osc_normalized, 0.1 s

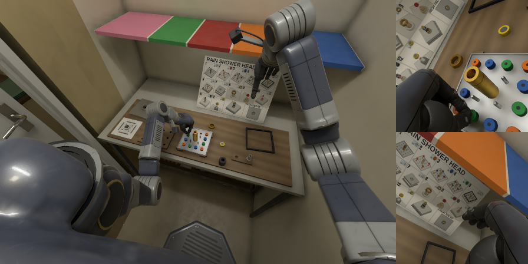R 591 16 372, 0 0 -100, 100 0 0, 96, tips 15 -12 123, 21 106 124, 4 106 125, -13 107 122, -28 104 102. L 529 270 51, 1 0 -100, -80 60 -1, 0, tips 14 -43 124, 19 -51 126, 6 -45 63, -10 -43 56, -22 -42 51. Camera 102 29 689, 56 24 -79, 39 -92 0

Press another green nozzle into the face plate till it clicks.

[0.000, 0.000, 0.000, 0.000, 0.000, 0.000, -1.00, 0.000, 0.000, 0.000, 0.000, 0.000, 0.000, 0.000, 0.000, 0.000, 0.000, 0.000, 0.000, 0.000, 0.000, 0.000, 0.013, 0.004, 0.037, -0.005, -0.021, 0.007, 0.99, 0.000, 0.000, 0.000, 0.000, 0.000, 0.000, 0.000, 0.000, 0.000, 0.000, 0.000, 0.000, 0.000, 0.000, 0.000]
